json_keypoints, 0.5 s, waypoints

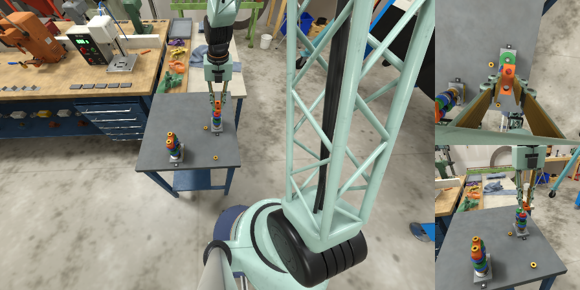R 650 174 227, -2 0 -100, -1 -100 0, 29. Camera 48 207 793, 51 -3 -86, -5 -100 0
{"arm": {"points": [652.0, 173.7, 346.8, 650.1, 198.3, 226.8, 649.7, 148.8, 226.9]}}

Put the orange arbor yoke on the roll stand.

{"arm": {"points": [674.1, 179.9, 330.8, 674.4, 200.2, 210.9, 674.0, 160.5, 210.7]}}
